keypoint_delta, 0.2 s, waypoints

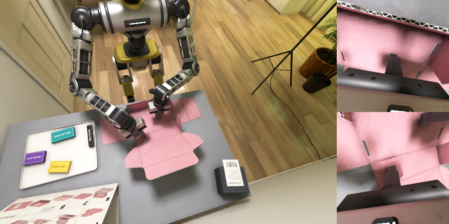R -83 758 276, 41 91 -4, 83 -35 44, 0. L -13 786 404, -9 99 -8, 95 11 31, 0. Base. Camera 801, 6 87 48, 100 -6 0

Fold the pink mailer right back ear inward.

R501500499499501500499501500 L501507501503500500494499497 B500500500
